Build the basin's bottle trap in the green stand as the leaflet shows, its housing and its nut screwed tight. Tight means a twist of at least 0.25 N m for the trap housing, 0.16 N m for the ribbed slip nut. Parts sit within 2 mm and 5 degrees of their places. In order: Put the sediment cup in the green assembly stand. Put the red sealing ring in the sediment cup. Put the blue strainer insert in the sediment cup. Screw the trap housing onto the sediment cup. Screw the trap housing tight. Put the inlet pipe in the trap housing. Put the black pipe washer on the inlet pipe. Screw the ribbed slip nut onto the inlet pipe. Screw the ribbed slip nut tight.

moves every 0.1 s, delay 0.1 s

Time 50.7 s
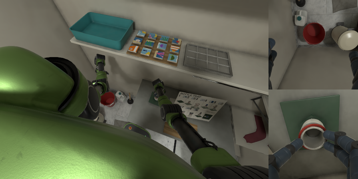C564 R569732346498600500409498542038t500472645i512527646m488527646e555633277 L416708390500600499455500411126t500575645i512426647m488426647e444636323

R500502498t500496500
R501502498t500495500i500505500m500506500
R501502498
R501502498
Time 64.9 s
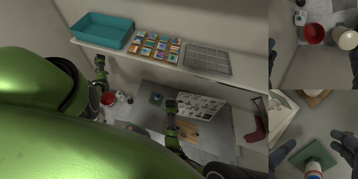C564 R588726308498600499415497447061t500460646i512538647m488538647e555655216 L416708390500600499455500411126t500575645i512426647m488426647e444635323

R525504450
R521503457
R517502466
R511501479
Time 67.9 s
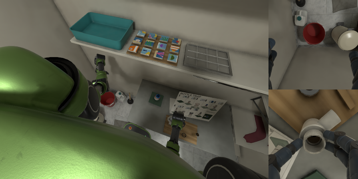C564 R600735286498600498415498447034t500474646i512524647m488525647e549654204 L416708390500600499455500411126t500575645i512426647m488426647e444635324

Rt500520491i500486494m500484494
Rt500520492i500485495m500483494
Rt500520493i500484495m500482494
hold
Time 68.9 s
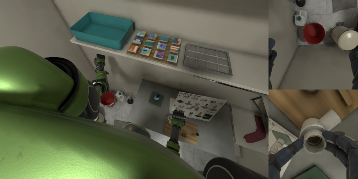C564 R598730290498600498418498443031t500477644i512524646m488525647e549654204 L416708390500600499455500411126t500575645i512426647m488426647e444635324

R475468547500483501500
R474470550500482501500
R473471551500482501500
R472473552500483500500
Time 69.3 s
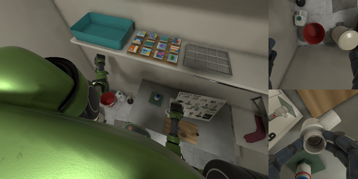C564 R589718308499600497432497427031t500477644i512524646m488525647e555655214 L416708390500600499455499411126t500575645i512426647m488426647e444635324

R471475552500483501500
R472477553501483501500
R472479554501482501500
R472483553501483500500
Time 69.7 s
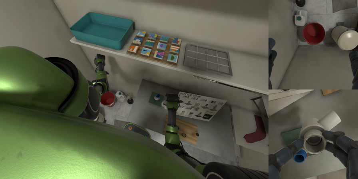C564 R579710326499600497448497414031t500477644i512524646m488525647e557654229 L416708390500600499455499411126t500575645i512426647m488426647e444635323

R473488550500484500500
R478496541500487501500
R484503530501490501500
R491505517501494501500
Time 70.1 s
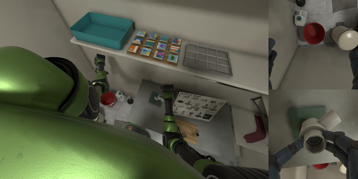C564 R571707341500600497464497407031t500477644i512524646m488525647e558652240 L416708390500600499455499411126t500575645i512426647m488426647e444635323

hold
hold
hold
hold
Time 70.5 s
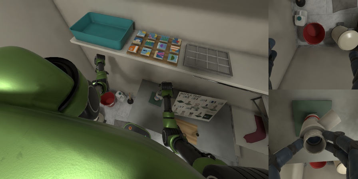C564 R569708346500600497469497405031t500477644i512524646m488525647e558651244 L416708390500600499455499411126t500575645i512426647m488426647e444636323

hold
R500501499
R500503498
R500505498
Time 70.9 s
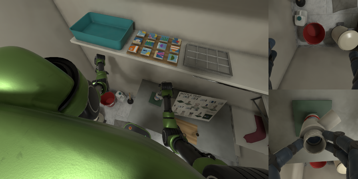C564 R569708346499600497468497405031t500477644i512524646m488525647e558651244 L416708390500600499455500411126t500575645i512426647m488426647e444636323

R500506498t500519494m500481493
R500506498
R500506498
R500506499
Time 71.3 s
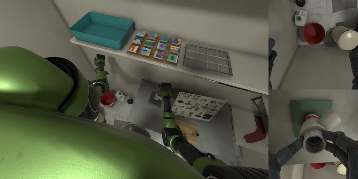C564 R568711346499600497469497405031t500476645i512523646m488524646e558651244 L416708390500600499455500411126t500575645i512426647m488426647e444636323

R500506499
R500506499
R501507498
R501507498
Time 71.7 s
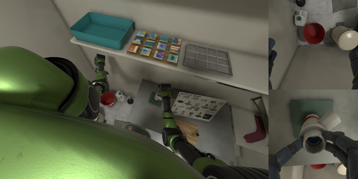C564 R568713346499600497468497405031t500476645i512523646m488524646e558651244 L416708390500600499455499411126t500575645i512426647m488426647e444636323

R501506498
R500506499
R500506499
hold
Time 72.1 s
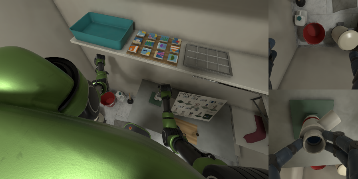C564 R568716346499600497468497405031t500476645i512523646m488524646e558651244 L416708390500600499455500411126t500575645i512426647m488426647e444636323

hold
hold
R501500498500501500500
R501500499500505500500
R501500499500515500500
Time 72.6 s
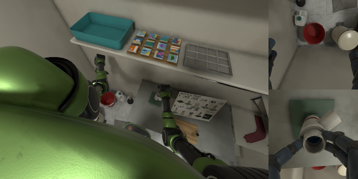C564 R568716346499600497468497405031t500476645i512523646m488524646e558651245 L416708390500600499455500411126t500575645i512426647m488426647e444636323

R501500498500527500500
R501500498500544500500
R501500498500558500500
R501500498500568499500
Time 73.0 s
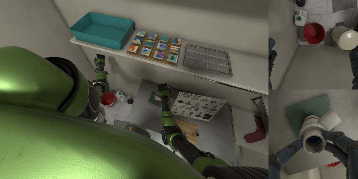C564 R569716346498600497436496423031t500476645i512523646m488524646e557650247 L416708390500600499455500411126t500575645i512426647m488426647e444636323

R501500499500571499500
R501500499500572499500
R501500498499572499500
R501500498499572499500
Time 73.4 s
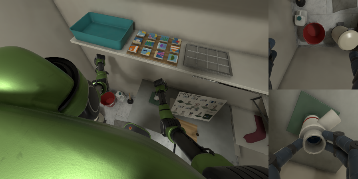C564 R569716346497600501400497506031t500476645i512523646m488524646e555644261 L416708390500600499455500411126t500575645i512426647m488426647e444636323

R501500497499572500500
R501500497499572500500
R501500497499573500500
R500500497499572501500
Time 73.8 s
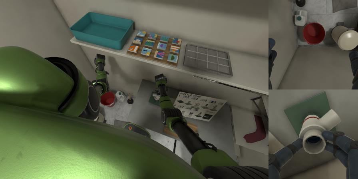C564 R569717346498600503431496573031t500476645i512523646m488524646e556638271 L416708390500600499455500411126t500575645i512426647m488426647e444636323

R500500497499572501500
R500500497499572501500
R500500497499573502500
R500500498500573502500
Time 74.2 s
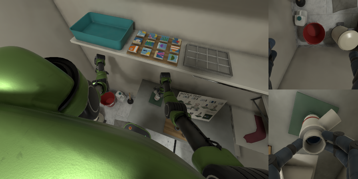C564 R569717345501600503510496599031t500476645i512523646m488524646e561631279 L416708390500600499455500411126t500575645i512426647m488426647e444636323

R499501498500572502500
R499501498500572502500
R500501498501572502500
R500501499501573501500
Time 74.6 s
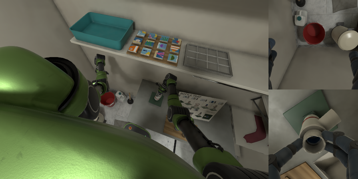C564 R568717345503600502581496558031t500476645i512523646m488524646e566635274 L416708390500600499455500411126t500575645i512426647m488426647e444636323

R500501499501573501500
R499501499501573501500
R500501499502573501500
R500501499502573501500
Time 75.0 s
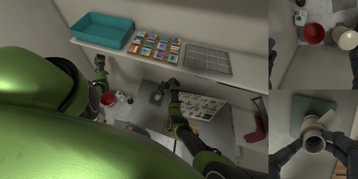C564 R568717346504600498597496476031t500476645i512523646m488524646e565644261 L416708390500600499455500411126t500575645i512426647m488426647e444636323

R500501499502572500500
R501501499502570500500
R501501499502566500500
R500501500502549500500
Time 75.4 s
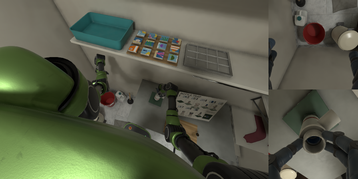C564 R569717346501600496537496407031t500476645i512523646m488524646e561650246 L416708390500600499455500411126t500575645i512426647m488426647e444636323

R500500500502527500500
hold
hold
hold
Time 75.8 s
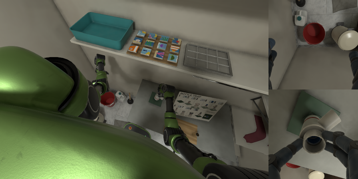C564 R568717346500600498515498401031t500476645i512523646m488524646e559651244 L416708390500600499455499411126t500575645i512426647m488426647e444636323

hold
R500500498t500512497i500491498m500489497
R500501498500496500500t500502500i500498500m500498500
R500501498500478500500t500499500i500501500m500501500
R500501498500458500500t500498500i500502500m500503500
R500501498500442500500t500497500i500504500m500504500
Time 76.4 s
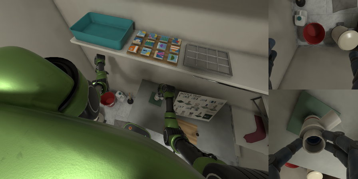C564 R568717346501600497522497402033t500474645i512524646m488525646e560651245 L416708390500600499455500411126t500575645i512426647m488426647e444636323

R500499499501435500500t500495500i500507500m500507500
R500498499501432501500t500490500i500510500m500509500
R500498499500430501500t500492500
R500498499500430501500
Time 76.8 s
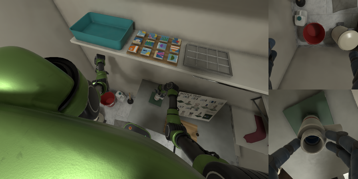C564 R568718345504600498581496441046t500468645i512530646m488531646e563648252 L416708390500600499455499411126t500575645i512426647m488426647e444636323

R500498499500430501500
R500498498499431501500
R501498498499431501500
R501498498499431501500
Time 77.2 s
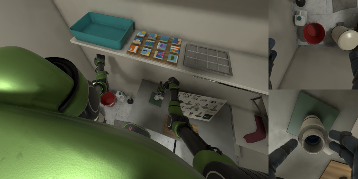C564 R568718345503600502595496531055t500463645i512535646m488535646e566639269 L415708390500600499455500411126t500575645i512426647m488426647e444636323

R501498498499430500500
R501498498499430500500
R501498497499430499500
R501498497499431499500
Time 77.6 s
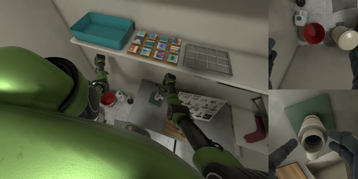C564 R568718345500600504541497591055t500463645i512535646m488535646e564632279 L415708390500600499455499411126t500575645i512426647m488426647e444636323

R501498498499431499500
R501498498499431499500
R501499499500430499500
R501499499500430499500
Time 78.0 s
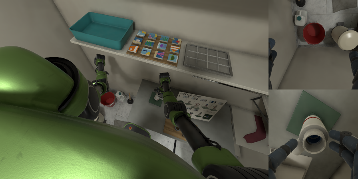C564 R569717345498600502462497592055t500463645i512535646m488535646e558633277 L416708390500600499455499411126t500575645i512426647m488426647e444636323

R502499499501430499500
R502499499501430499500
R501499499501430499500
R501499499501430499500
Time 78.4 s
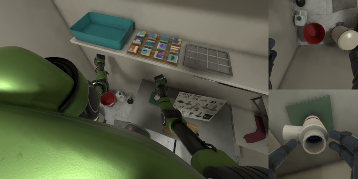C564 R569717345496600500410496543055t500463645i512535646m488535646e556640268 L416708390500600499455499411126t500575645i512426647m488426647e444636323

R501499500501430499500
R500499500501430499500
R500499500502431500500
R500499500502432500500
